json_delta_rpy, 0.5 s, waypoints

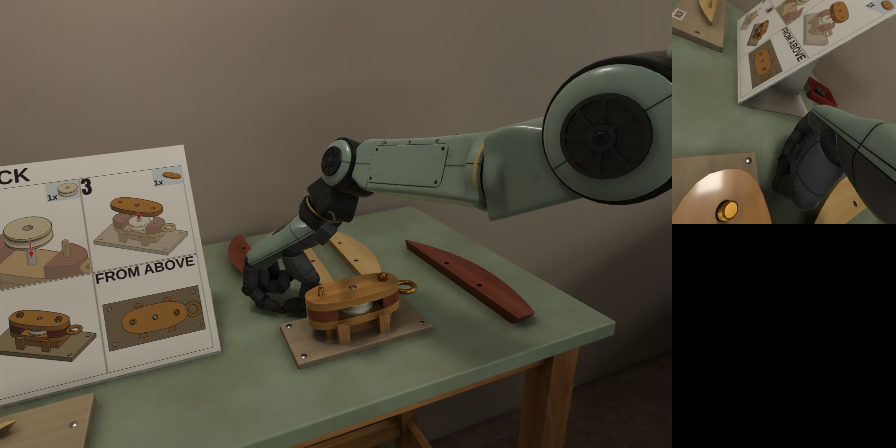R 742 -299 -1, 0 0 -100, 100 7 0, 0, tips 22 41 128, 24 68 131, 8 52 84, -13 49 74. Base. Camera 416 232 378, 36 -86 -36, -93 -36 -6

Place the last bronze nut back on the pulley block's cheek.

{"arm": {"position": {"x": 0.0, "y": 0.3, "z": 6.5}, "thumb": {"thumb_x": 0.2, "thumb_y": 3.3, "thumb_z": -1.1}, "index": {"index_x": 1.0, "index_y": -4.0, "index_z": -1.8}, "middle": {"middle_x": 0.0, "middle_y": 1.1, "middle_z": -5.7}, "ring": {"ring_x": 0.0, "ring_y": 1.3, "ring_z": -4.9}}, "base": {"forward": -0.1, "left": 0.0, "turn_left": 0.0}}
